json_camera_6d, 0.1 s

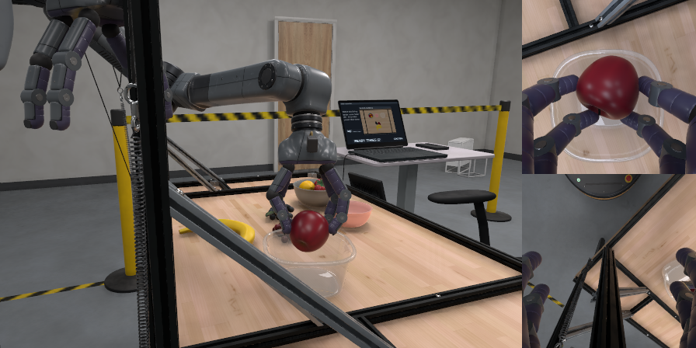R -201 -83 502, 1 98 22, 44 -20 87, 151, tips 22 -87 176, 22 87 176, -22 87 176, -22 -87 176. L 88 96 713, 0 99 -11, -100 0 3, 63, tips 23 40 175, 22 -42 175, -22 -21 174, -22 23 175. Camera 374, -1 -98 -22
{"right": {"position": [-0.201, -0.083, 0.502], "rotation": [-0.896, -0.091, 0.435, 0.444, -0.195, 0.874], "gripper": 0.151, "thumb": [0.022, -0.087, 0.176], "index": [0.022, 0.087, 0.176], "middle": [-0.022, 0.087, 0.176], "ring": [-0.022, -0.087, 0.176]}, "left": {"position": [0.088, 0.096, 0.713], "rotation": [-0.034, -0.111, -0.993, -0.999, 0.003, 0.034], "gripper": 0.063, "thumb": [0.023, 0.040, 0.175], "index": [0.022, -0.042, 0.175], "middle": [-0.022, -0.021, 0.174], "ring": [-0.022, 0.023, 0.175]}}

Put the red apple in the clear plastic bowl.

{"right": {"position": [-0.201, -0.083, 0.502], "rotation": [-0.896, -0.090, 0.435, 0.444, -0.195, 0.874], "gripper": 0.151, "thumb": [0.022, -0.087, 0.176], "index": [0.022, 0.087, 0.176], "middle": [-0.022, 0.087, 0.176], "ring": [-0.022, -0.087, 0.176]}, "left": {"position": [0.087, 0.101, 0.714], "rotation": [-0.034, -0.118, -0.992, -0.999, 0.003, 0.034], "gripper": 0.048, "thumb": [0.022, 0.023, 0.171], "index": [0.024, -0.017, 0.169], "middle": [-0.021, -0.010, 0.171], "ring": [-0.020, 0.007, 0.169]}}
